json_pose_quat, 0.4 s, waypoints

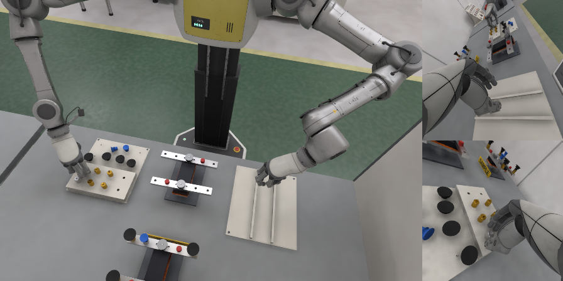R 597 -372 47, 0 0 -100, 77 64 0, 30, tips 15 28 134, 26 74 135, 7 74 135, -11 44 71. L 540 294 134, 0 0 -100, -37 93 0, 40, tips 14 -23 134, 26 -79 135, 7 -79 135, -11 -43 71. Base. Camera 968 138 860, -59 -8 -80, -20 98 5
{"right": {"position": [0.597, -0.372, 0.047], "rotation": [0.001, -0.423, -0.906, 0.000], "gripper": 0.030, "thumb": [0.015, 0.028, 0.134], "index": [0.026, 0.074, 0.135], "middle": [0.007, 0.074, 0.135], "ring": [-0.011, 0.044, 0.071]}, "left": {"position": [0.540, 0.294, 0.134], "rotation": [0.001, -0.191, 0.982, 0.000], "gripper": 0.040, "thumb": [0.014, -0.023, 0.134], "index": [0.026, -0.079, 0.135], "middle": [0.007, -0.079, 0.135], "ring": [-0.011, -0.043, 0.071]}, "base": [0.000, 0.000, 0.000]}

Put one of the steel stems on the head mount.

{"right": {"position": [0.596, -0.372, 0.043], "rotation": [0.000, -0.423, -0.906, 0.000]}}
